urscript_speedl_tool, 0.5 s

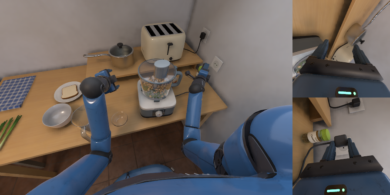R 400 496 635, 51 0 86, 0 -100 0, 39. L -178 426 452, 4 58 81, -38 -74 55, 78. Base. Camera 646, 0 79 61, 100 0 0

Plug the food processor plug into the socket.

speedl(in_tool([-0.016, 0.001, 0.020, 0.00, 0.00, 0.00]), a=5) # right
rq_move(176) # right
speedl(in_tool([0.000, 0.000, 0.000, 0.00, 0.00, 0.00]), a=5) # left
rq_move(44) # left
set_base([0.000, 0.000, 0.000])
